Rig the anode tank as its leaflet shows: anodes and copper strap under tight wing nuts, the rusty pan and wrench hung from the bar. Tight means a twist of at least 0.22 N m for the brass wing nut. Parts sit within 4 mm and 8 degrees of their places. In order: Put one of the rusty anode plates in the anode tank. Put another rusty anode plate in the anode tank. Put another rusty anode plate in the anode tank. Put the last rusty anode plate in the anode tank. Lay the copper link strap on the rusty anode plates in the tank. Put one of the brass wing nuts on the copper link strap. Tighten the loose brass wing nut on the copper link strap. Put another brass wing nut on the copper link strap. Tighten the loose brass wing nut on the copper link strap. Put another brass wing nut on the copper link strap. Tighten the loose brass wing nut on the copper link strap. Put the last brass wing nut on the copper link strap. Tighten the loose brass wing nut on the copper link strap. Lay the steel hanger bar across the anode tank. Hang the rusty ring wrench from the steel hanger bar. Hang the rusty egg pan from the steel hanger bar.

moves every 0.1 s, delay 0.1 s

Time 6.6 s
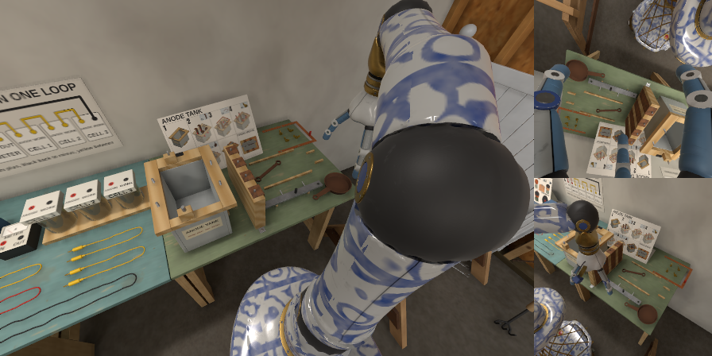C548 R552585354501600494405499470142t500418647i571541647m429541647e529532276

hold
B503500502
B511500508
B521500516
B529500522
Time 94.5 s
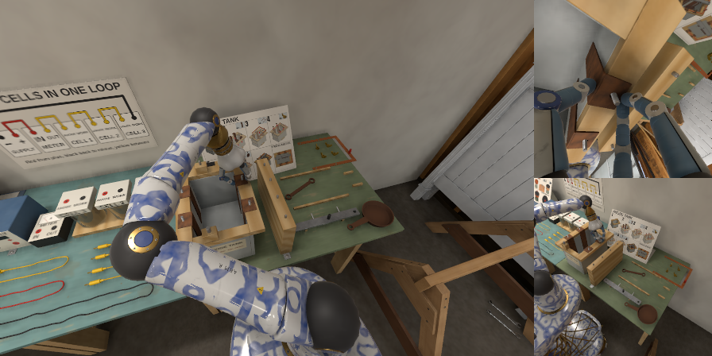C548 R481636375531593519589464529024t500453646i503503648m493504647e450585288

Rt500499500i524512501m478513501
Rt500491500i541522500m460523500
R500499500t500489500i541521500m462521501
Ri530517497m473515498
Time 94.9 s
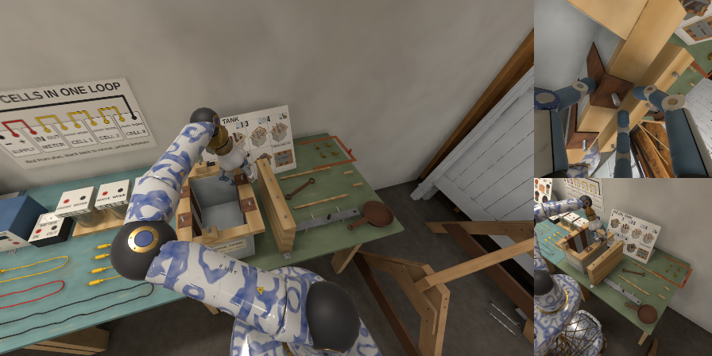C548 R481636375531593519589465529065t500448647i529517649m469518648e450585289

Rt500497500i514508498m488507498
Rm495503499
hold
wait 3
R500491500
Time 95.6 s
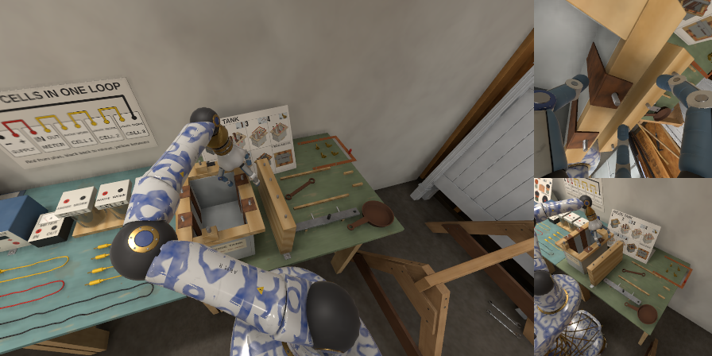C548 R481636375531593519589465529098t500443646i549528647m451528646e450585289

R500481500
R500473500
R500469500
R500463500
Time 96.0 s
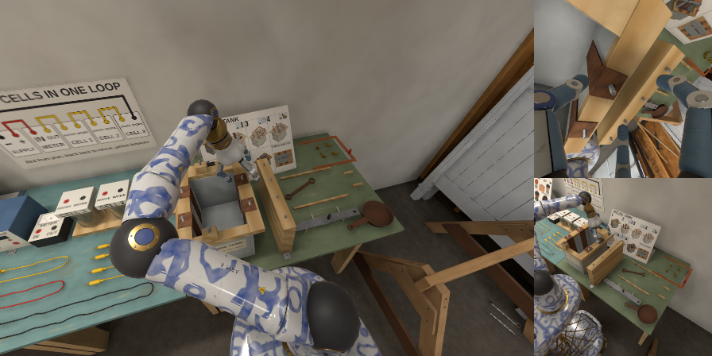C548 R480629375531593519589465529098t500443646i549528647m451528646e452582289

R501461501
R501467501
R501477500
R500488500
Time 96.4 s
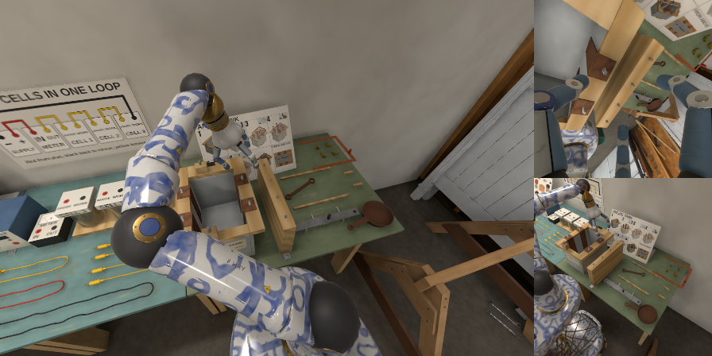C548 R480614376531593519589465529098t500443646i549528647m451528646e455575290

R500496500
hold
hold
R500499499
R498495498501497501500
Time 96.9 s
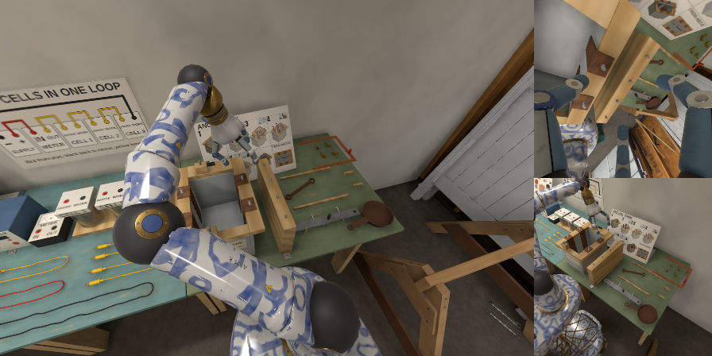C548 R480611376531593519589465529098t500443646i549528647m451528646e456574290

R494487496501492502500
R489478492501487503500
R486470489502482504500
R484462485503477505500e512475473
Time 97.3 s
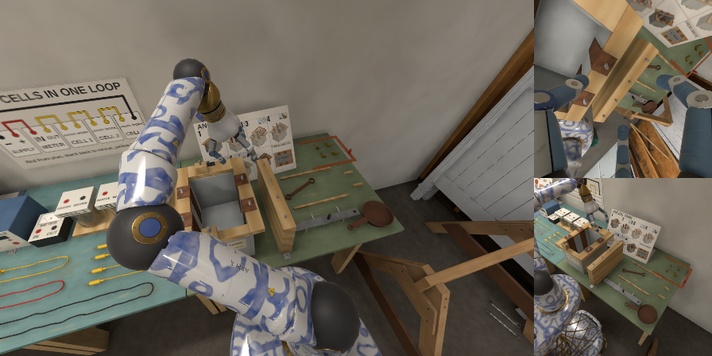C548 R477604373525594524585467541098t500443646i549528647m451528646e459568283

R484456482503472506500
R486453480504468506500
R491451478504465507500
R496452478505462507500
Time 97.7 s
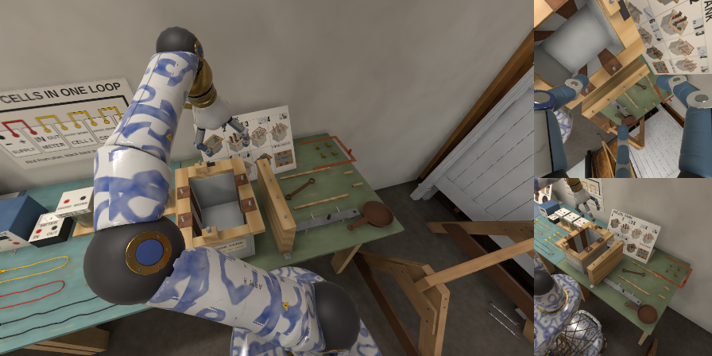C548 R471586366503593536563470572098t500443646i549528647m451528646e470554269

R501456480505459508500
R506463484506457508500
R510472491506456508500e566468495
R512484498506456507500e570472508
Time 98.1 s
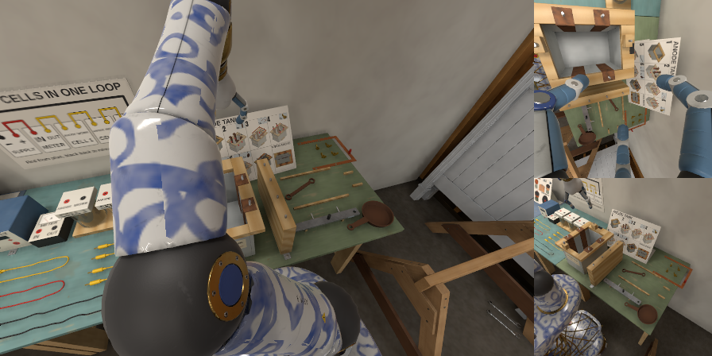C548 R472568360470588536514467593098t500443646i549528647m451528646e495538262

R518494508507457506500e570478521
R534501522509461504500e565485533
R557507537511470499500e555493540
R573514544510478494500
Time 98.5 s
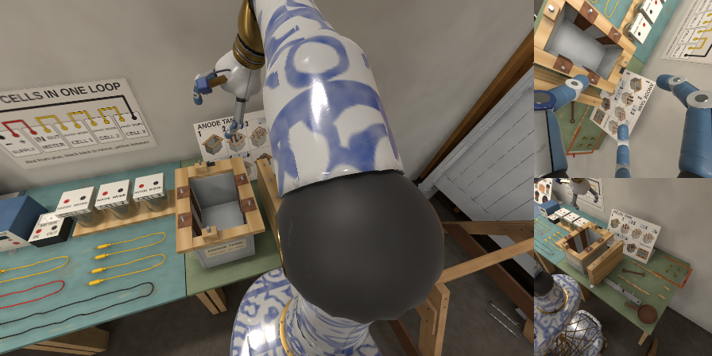C548 R482566367447582521462455581098t500443646i549528647m451528646e522532274

R576523544508483490500
R574532540506485487500e523507541
R569539535503486485500e513509540
R561543529501486483500e507511539
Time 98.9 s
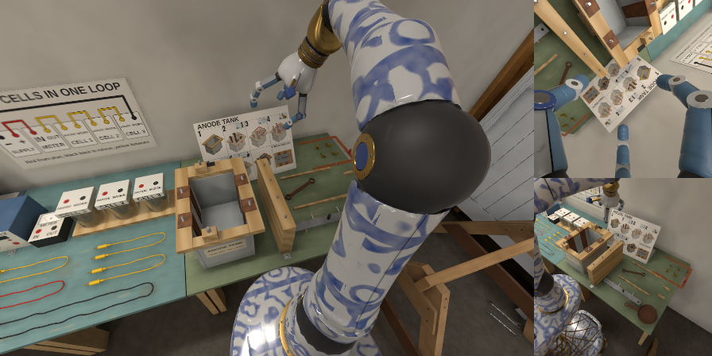C548 R513577385454587516437455563098t500443646i549528647m451528646e533535293

R557544524499486482500e504512537
R551540518498486482500e499513533
R544535513497486483500e495512529
R537529509496487484500e493512525
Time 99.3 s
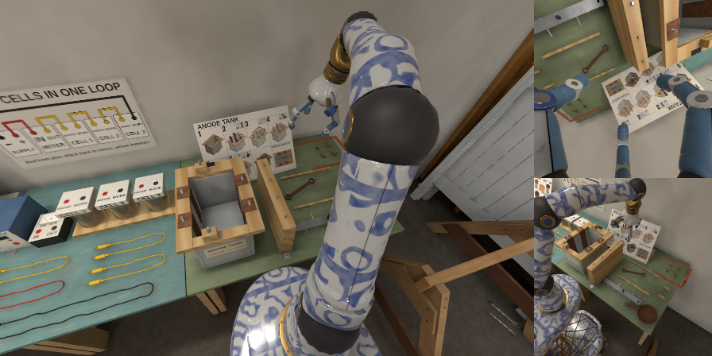C548 R535596395474596505416475547098t500443647i549528647m451528646e533540308

R531522506496489485500e492510520
R525516503496491488500e493508515
R519510502497493491500e494506511
R512506501498496493500e495504507
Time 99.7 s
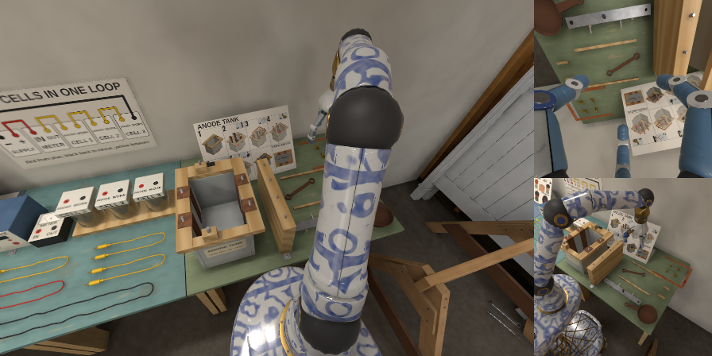C548 R547606397492600496406494533098t500443647i549528647m451528646e531545316

R506502501499498496500e497502503
hold
R501499500
hold
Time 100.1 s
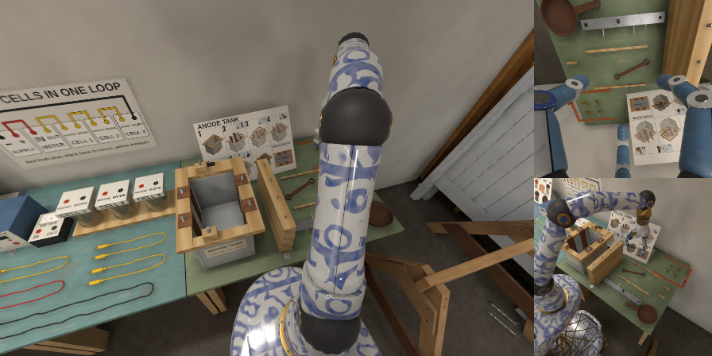C548 R550607398497600494405499530098t500443647i549528647m451528646e530545317

hold
B500499500
B500493500
B500484500
B500474500
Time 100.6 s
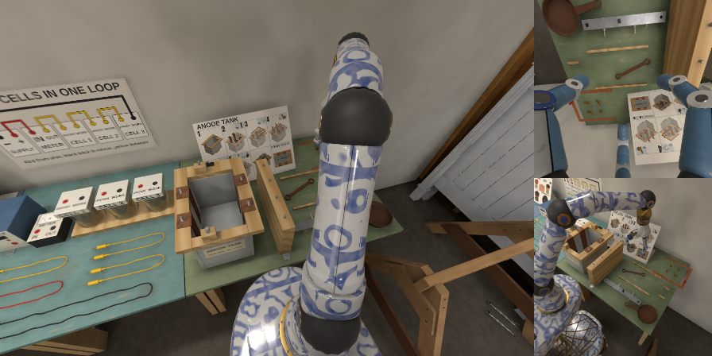C548 R550606398497600495405499530098t500443647i549528647m451528646e530545317

B500466500
B500459500
B500453500
B500448500
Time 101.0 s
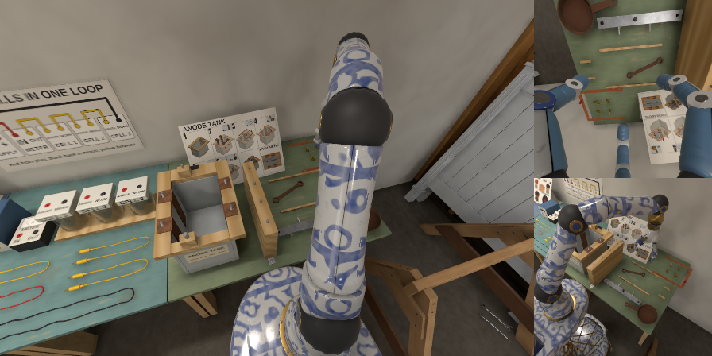C548 R550607398497600495405499530098t500443647i549528647m451528646e530545317

B499446500
B499446500
B500447500
B500450500
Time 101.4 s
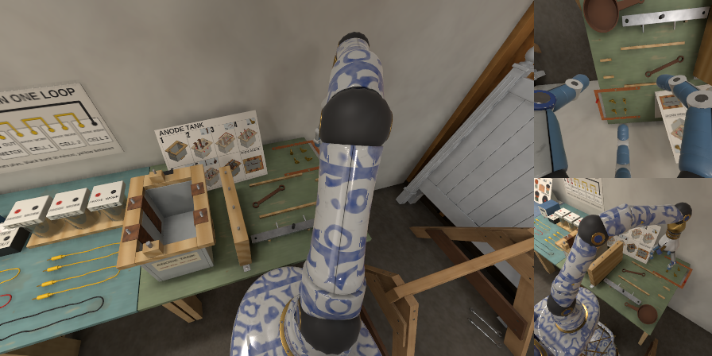C548 R550607398497600495405499531098t500443647i549528647m451528646e530545317

B500456500
B499463500
B500471500
B500480500
